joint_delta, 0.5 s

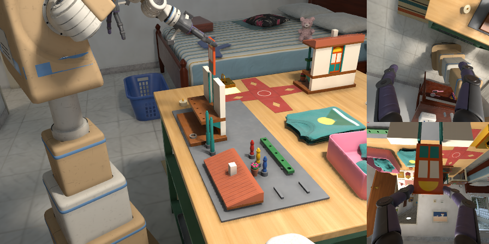R joints 124 -6 -127 108 -77 -19 133, 506 -173 1132, 73 -30 -61, 38 93 0, 57, tips 0 -36 145, 0 37 146. L joints 122 44 -111 114 -83 21 -113, 358 310 1109, 0 0 -100, 0 -100 0, 126, tips 0 75 146, 0 -74 147. Torso joints 598. Base. Camera -229 -1121 1457, 47 75 -47, 82 -56 -7

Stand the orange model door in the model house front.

R490484479500512480516485t500531491i500455483 L501500500500500501500500 B500500500
